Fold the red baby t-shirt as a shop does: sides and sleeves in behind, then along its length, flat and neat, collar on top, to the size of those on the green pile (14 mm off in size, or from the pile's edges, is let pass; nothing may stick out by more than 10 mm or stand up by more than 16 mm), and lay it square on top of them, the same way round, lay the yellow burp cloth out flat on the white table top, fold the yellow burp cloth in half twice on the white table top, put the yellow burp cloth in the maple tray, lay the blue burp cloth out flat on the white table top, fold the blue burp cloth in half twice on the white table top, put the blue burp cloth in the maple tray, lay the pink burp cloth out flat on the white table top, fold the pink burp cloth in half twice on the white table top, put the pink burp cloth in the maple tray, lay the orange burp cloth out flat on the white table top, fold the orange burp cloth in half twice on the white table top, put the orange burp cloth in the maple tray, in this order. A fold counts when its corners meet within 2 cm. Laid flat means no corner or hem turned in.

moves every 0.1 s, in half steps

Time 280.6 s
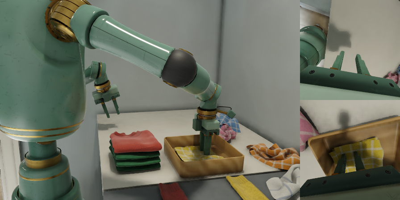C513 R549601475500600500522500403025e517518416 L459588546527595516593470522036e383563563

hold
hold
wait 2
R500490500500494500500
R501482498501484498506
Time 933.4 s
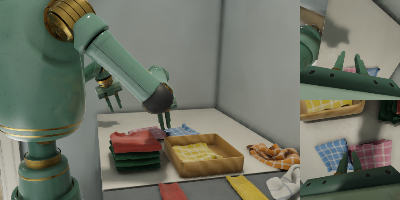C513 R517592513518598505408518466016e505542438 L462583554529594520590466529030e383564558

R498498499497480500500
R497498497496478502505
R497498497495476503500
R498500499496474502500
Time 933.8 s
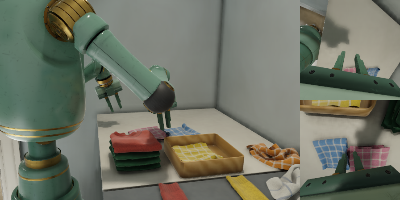C513 R516592513515599505416516448021e506541438 L462583554529594520590466529030e383564558

R498500499496474502500
R497498497493472502500
R497498497493470502500
R497498497495470503504
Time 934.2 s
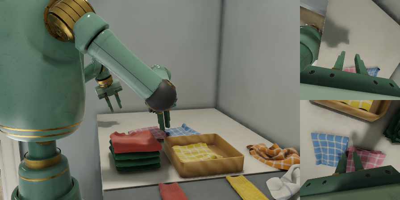C513 R516592512513599504430512430021e507540438 L462583554529594520590466529030e383564558

R500498497495470503500
R498498499494470500500
R497498497494468500500
R497498497495468503500
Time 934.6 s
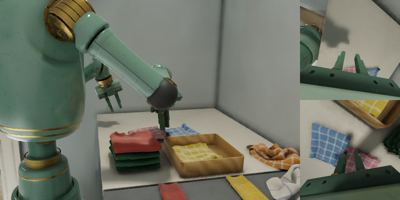C513 R516591512510599502448507415025e508539438 L462583554529594520590466529030e383564558

R497500497496470505500
R497502497497468503504
R497502497497468503500
R498502499497468503500
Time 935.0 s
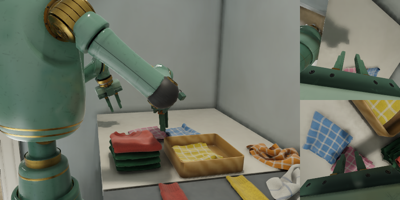C513 R515592512507600502471504404029e509538438 L462583554529594520590466529030e383564558

R500502497499470502500
R498502496499470502500
R497504497497470503500e496506499
R498506499497472503500
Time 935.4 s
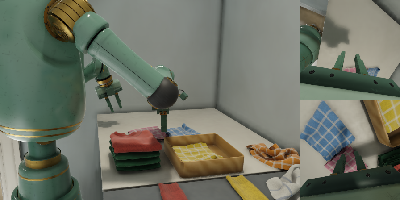C513 R515593511505600502491502400029e509538438 L462583554529594520590466529030e383564558

R497506500497472503500
R497504497497474503500
R497504497500476503500
R497506497500476503500
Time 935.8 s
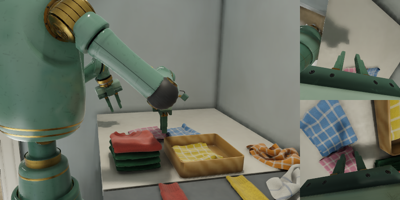C513 R514594511502600502514501401029e509539438 L462583554529594520590466529030e383564558

R497506497499478502500
R498504499499482502505
R498504499499484502500
R498504499499484502500
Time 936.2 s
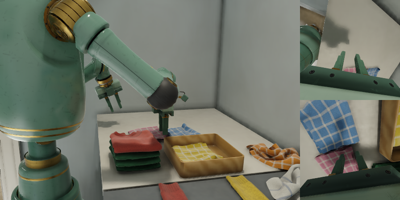C513 R514595510501600501528500404034e508539438 L462583554529594520590466529030e383564558

R498502499
hold
hold
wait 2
R500502500
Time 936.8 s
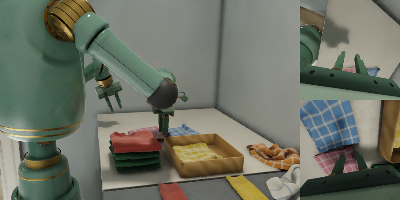C513 R514596510500600500530500405034e508539438 L462583554529594520590466529030e383564558

R500506500497500500500
R500508500
R499506502497500500500
R499508502
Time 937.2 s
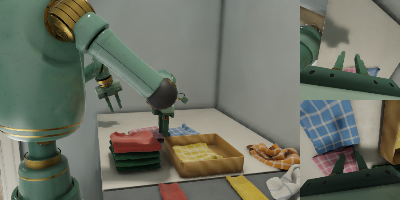C513 R514597511500600498530498405034e508539439 L462583554529594520590466529030e383564558

R502508501498500499500
R502508501498500499500
R503506503498498499500
R504506501
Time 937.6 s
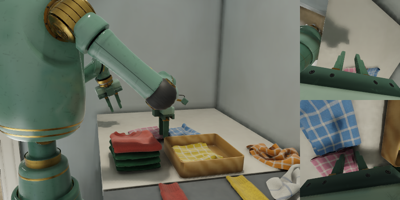C513 R515599511501600497531497405034e508540441 L462583554529594520590466529030e383564558

R507506501
R506506502
R503506500
R501508498
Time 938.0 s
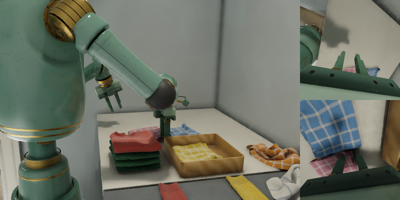C513 R516601511501600497531497405034e507540441 L462583554529594520590466529030e383564558

R500508500
R500506500
R500500500
hold
R500500500
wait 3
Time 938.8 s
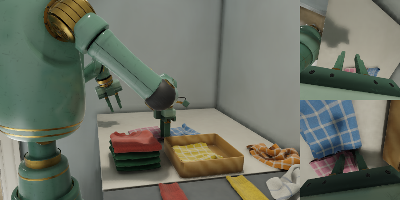C513 R516602511501600497531497405034e507540441 L462583554529594520590466529030e383564558

R499500502499500502496
R499500504499500502492
R499500504
R499500504498500499495
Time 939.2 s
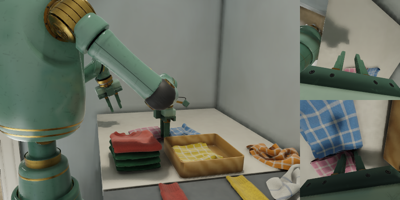C513 R516602512500600497531497405026e507540442 L462583554529594520590466529030e383564558

R499500504
R497500503500502500496
R497500503
R497500503501500498496
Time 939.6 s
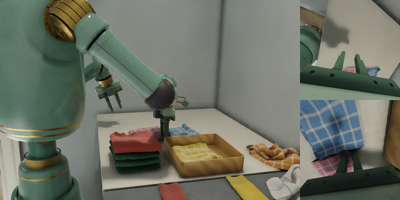C513 R515602513501600496530496405013e507540443 L462583554529594520590466529030e383564558

R498500506
R498500506500500500497
R499498504
R499498504500500500497
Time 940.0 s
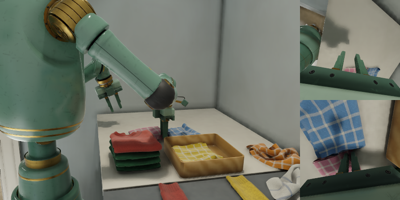C513 R515602514501600497530497405009e507541444 L462583554529594520590466529030e383564558

R497500503
R497500503500500500504
hold
hold
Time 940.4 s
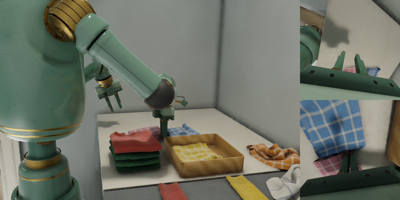C513 R515602515501600497530496405005e507541445 L462583554529594520590466529030e383564558

R500500500500500500495
hold
hold
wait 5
R497488500
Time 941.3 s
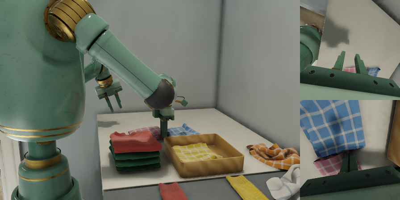C513 R515602515501600497530497405003e507541445 L462583554529594520590466529030e383564558

R496478502
R496474505
R496478505
R495486503
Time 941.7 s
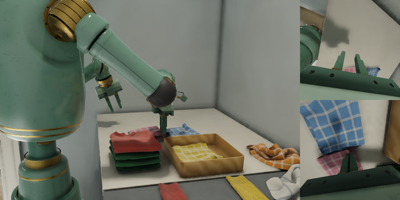C513 R514597515501600497530497405003e508539445 L462583554529594520590466529030e383564558

hold
R500498500
hold
R500500500
R499498502500498500500
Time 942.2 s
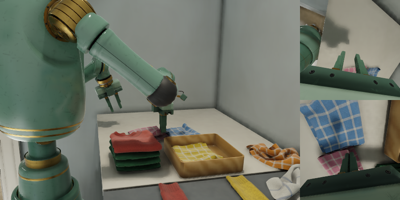C513 R514596516501600497530497405003e508539445 L462583554529594520590466529030e383564558

R496488507
R494478516497496500500
R492474522496494499500
R492474522496492499500
